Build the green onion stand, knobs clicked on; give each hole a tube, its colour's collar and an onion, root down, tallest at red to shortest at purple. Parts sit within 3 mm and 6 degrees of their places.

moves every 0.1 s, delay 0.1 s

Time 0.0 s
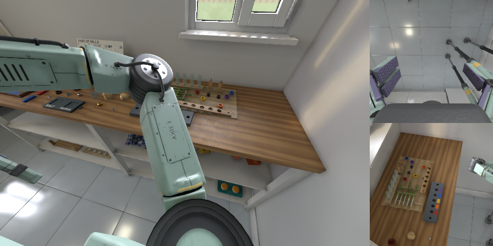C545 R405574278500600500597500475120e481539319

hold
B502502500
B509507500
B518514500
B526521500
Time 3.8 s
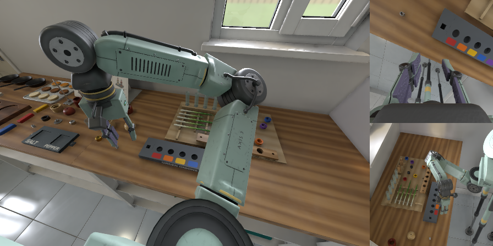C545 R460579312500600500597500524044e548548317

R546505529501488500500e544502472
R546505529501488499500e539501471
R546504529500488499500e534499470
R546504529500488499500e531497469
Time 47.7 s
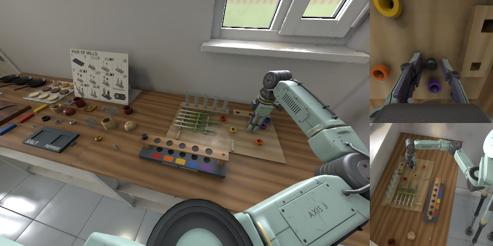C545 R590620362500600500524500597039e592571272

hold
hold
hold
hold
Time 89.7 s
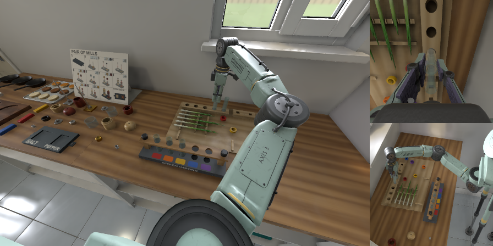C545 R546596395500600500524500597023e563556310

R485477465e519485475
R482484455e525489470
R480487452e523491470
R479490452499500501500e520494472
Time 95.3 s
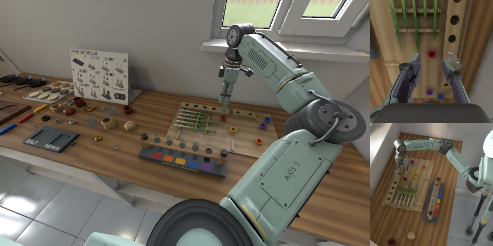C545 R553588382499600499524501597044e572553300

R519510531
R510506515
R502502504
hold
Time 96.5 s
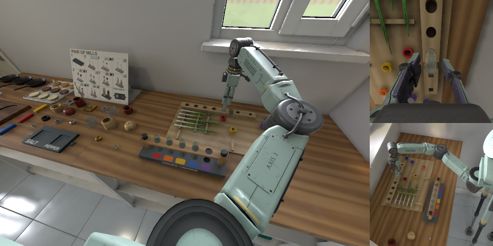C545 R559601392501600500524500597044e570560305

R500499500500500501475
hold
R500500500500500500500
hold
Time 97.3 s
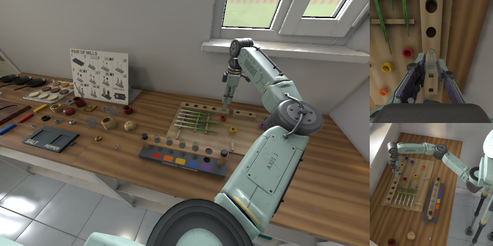C545 R559601392500600500524500597023e570560305

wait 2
R500482500e495488501
R499465497e492479500
R491465481e504480489
R484476465
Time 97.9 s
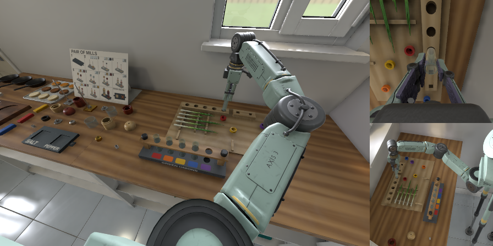C545 R559591391500600500524500597023e569554303

R481484455
R480488452e523494466
R479490451e520493466
R479491452e517494468
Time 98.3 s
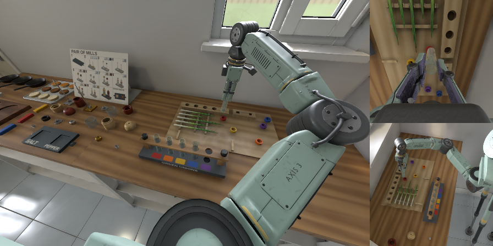C545 R551585372501600501524499597023e579551288

R479491451e515495470
R479492451e513496471
R479492451e511496472
R479492451e509495472
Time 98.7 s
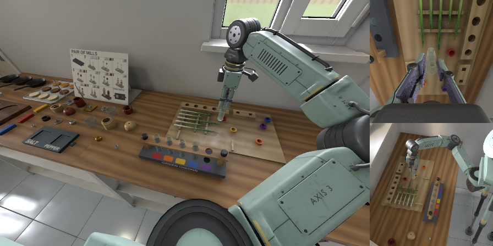C545 R542581352501600501524499597023e585549276

R479492452e508495473
R479493451e506495474
R478494450e506496474
R479495451e505497476
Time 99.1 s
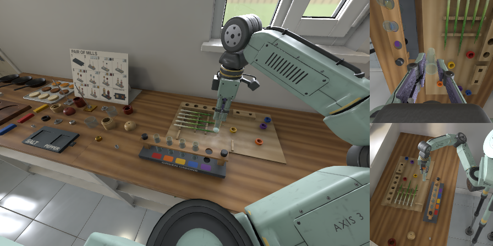C545 R533578331501600501524499597023e588546264

R480499455e504498478
R482504460e504500480
R489504474
hold
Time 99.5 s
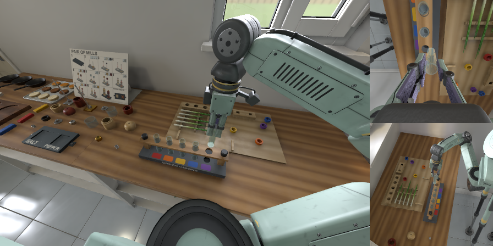C545 R525578313501600501524499597023e589546256

hold
hold
R499505500
R499512500
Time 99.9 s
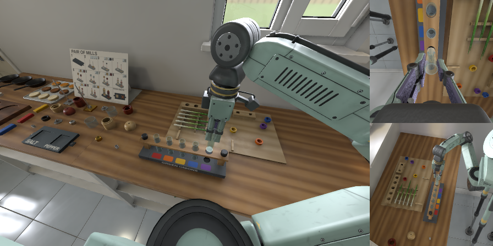C545 R525578312500600500524500597023e590546256

R500522501
R500529501e505513499
R500534500e506515497
R500536499e506516497
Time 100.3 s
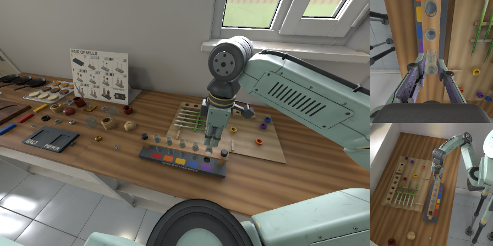C545 R525589313500600500524500597023e591551256

R500529500e505514498
R500519500e503509499
R500509500
R500503500
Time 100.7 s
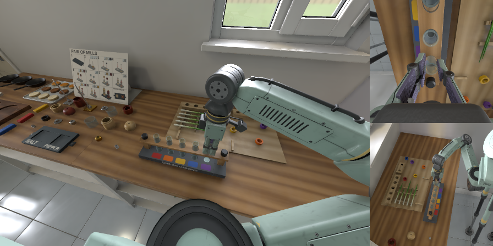C545 R525600312500600500524500597023e593556256

hold
hold
R500500500500500500511
hold
hold
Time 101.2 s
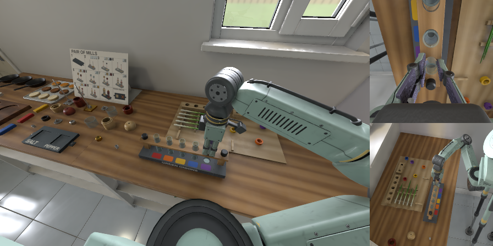C545 R525600312500600500524500597024e593556256

hold
hold
hold
R500490500500500500510
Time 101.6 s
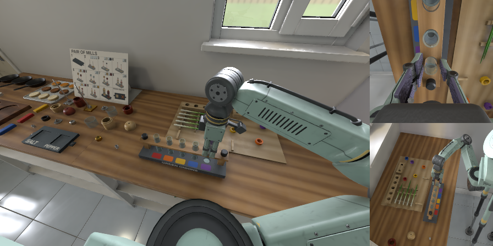C545 R525600312500600500524500597034e593556256

R500473500
R511469506
R529483517e499491488
R543498526e500493483
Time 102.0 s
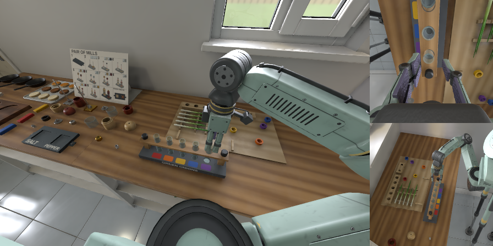C545 R530590316500600500524500597044e592552254

R548505529e502501488
R548508529e503510498
R548510530e501502498
R548511530e499495499
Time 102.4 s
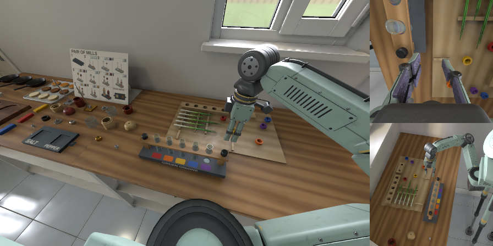C545 R550593328499600499524501597044e593553251

R548510528e499498504
R549511529e501507509
R548511529e502512513
R549512530e501511517
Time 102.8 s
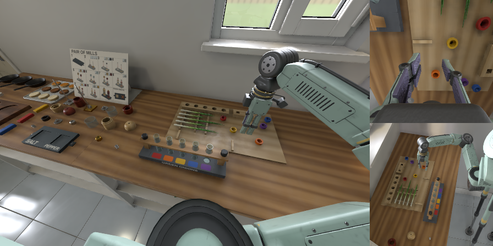C545 R571597340499600499524501597044e593555255

R548512530e499508520
R548513530e498508522
R547514529e497508523
R547516528
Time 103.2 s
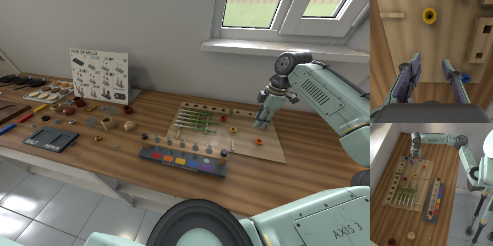C545 R591602353499600499524501597044e592559265

R543519526
R531517519
R515510510
hold
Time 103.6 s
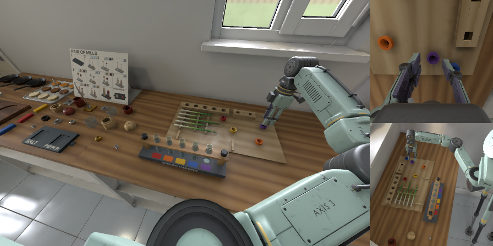C545 R604608360499600499524501597044e590563273

hold
hold
R500513500
R501525500
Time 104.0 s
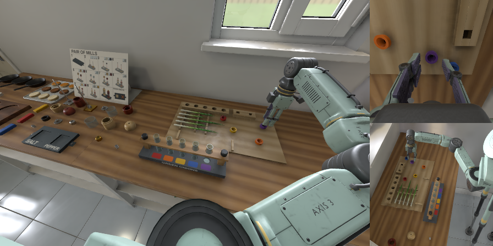C545 R604610361500600500524500597044e591564273

R501527500e503511497
R500519500
R500510500
hold
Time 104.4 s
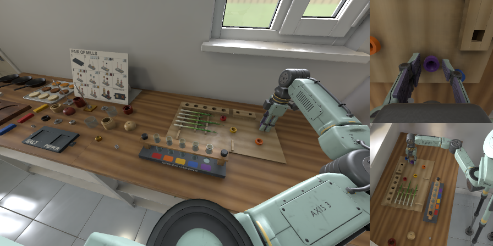C545 R604619361500600500524500597044e592568272

hold
R500499500500500500482
hold
R500500500
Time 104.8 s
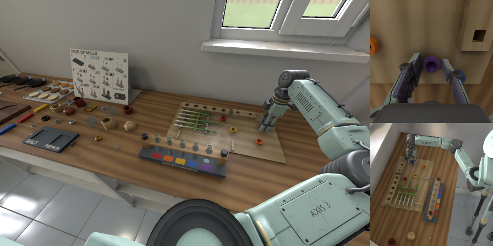C545 R604619361500600500524500597036e592568272

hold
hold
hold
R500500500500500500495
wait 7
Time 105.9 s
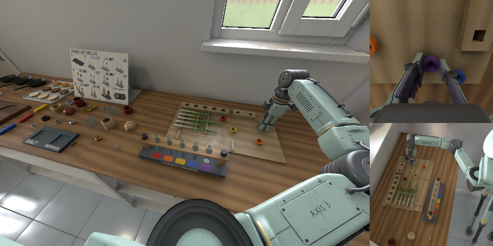C545 R604619361500600500524500597030e592568272

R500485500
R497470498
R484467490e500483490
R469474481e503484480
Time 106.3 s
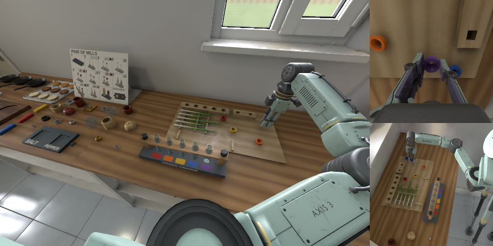C545 R602610359500600500524500597030e591563270

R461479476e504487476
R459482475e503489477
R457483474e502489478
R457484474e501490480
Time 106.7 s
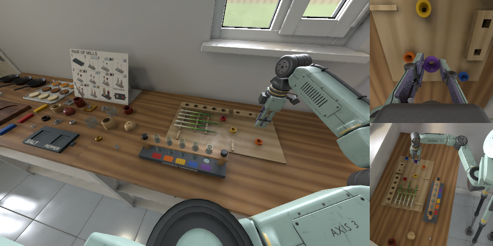C545 R585601349501600501524499597031e593558260

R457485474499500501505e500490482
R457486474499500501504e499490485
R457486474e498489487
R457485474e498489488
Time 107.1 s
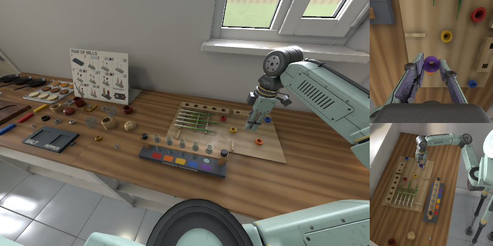C545 R567595338501600500524499597030e592553253

R456485474e497488490
R458486474e497488492
R457486474e496487494
R457487474e495486495
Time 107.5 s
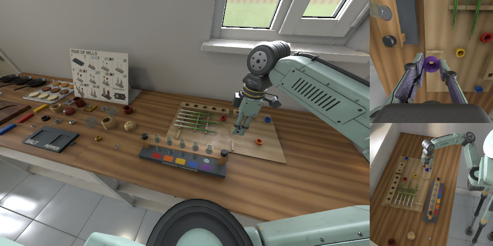C545 R549589327501600500524499597030e591548249

R456488474e494486497
R457489474e494486499
R458493475e494487501
R463497479e495489502
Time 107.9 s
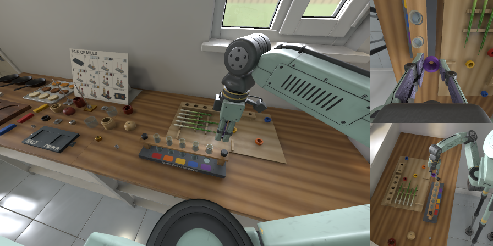C545 R531584316501600500524499597030e588541249

R477500487
hold
hold
hold
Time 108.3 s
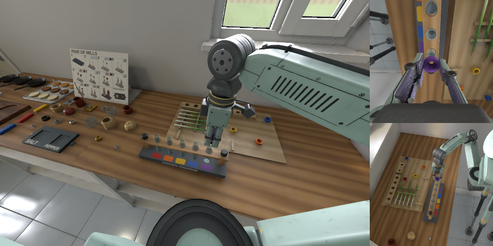C545 R525584312500600500524500597030e587539249

R499512500
R499523500
R500523500
R500516500e502504498
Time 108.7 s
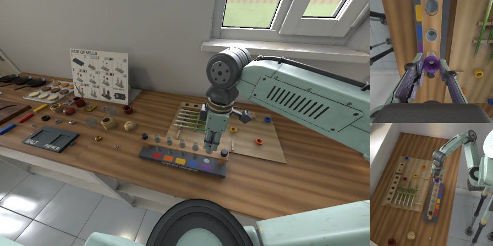C545 R525591312500600500524500597030e589543250

R500508499
hold
R500500500
hold
R500500500500500500511
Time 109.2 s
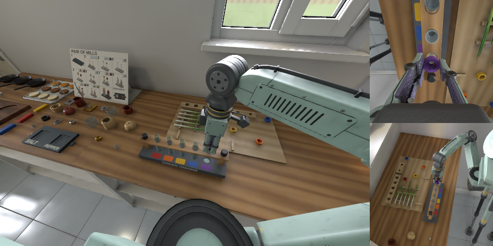C545 R525593312500600500524500597030e589542249

hold
hold
hold
R500498500
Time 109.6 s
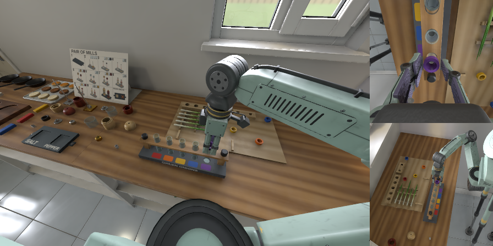C545 R525593312500600500524500597041e589542249

R500488501500500500503
R503478502
R519483507
R536495513e506510489
